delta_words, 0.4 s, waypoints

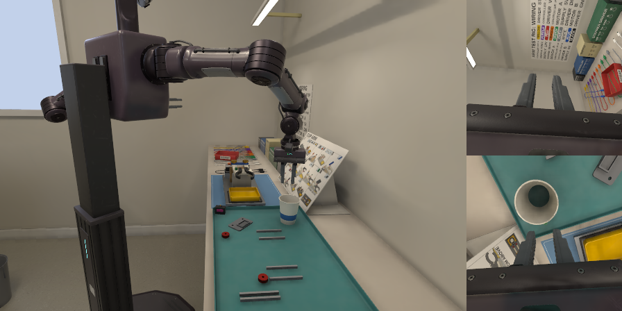R 209 334 909, 0 100 0, -98 0 17, 26. L -291 91 1431, 89 0 46, 0 100 0, 24. Base. Camera 1349, 0 26 97, 100 -2 0

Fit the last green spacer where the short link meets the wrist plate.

R right 5 down 25 away 23 cw 24 L right 0 tipaway 0 B500500500
